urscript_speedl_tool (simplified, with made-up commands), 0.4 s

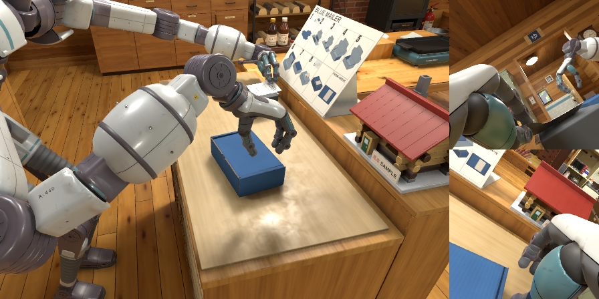R 96 449 658, 10 99 3, 96 -10 25, 41, tips 21 27 153, 30 89 154, 6 89 155. L 178 503 1202, 14 52 -84, -8 85 51, 0, tips 22 -54 151, 30 -70 154, 6 -69 154. Base. Camera 1388, 0 57 82, 100 1 0

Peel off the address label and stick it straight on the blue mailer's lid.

right: speedl(in_tool([0.000, 0.000, 0.000, 0.00, 0.00, 0.00]), a=5)
right: rq_move(166)
right: set_thumb([0.000, 0.000, 0.000])
right: set_index([0.000, 0.000, 0.000])
right: set_middle([0.000, 0.000, 0.000])
left: speedl(in_tool([0.010, -0.027, -0.009, 0.00, 0.00, 0.00]), a=5)
left: rq_move(255)
left: set_thumb([0.000, 0.000, 0.000])
left: set_index([0.000, 0.000, 0.000])
left: set_middle([0.002, 0.003, -0.001])
set_base([0.000, 0.000, 0.000])
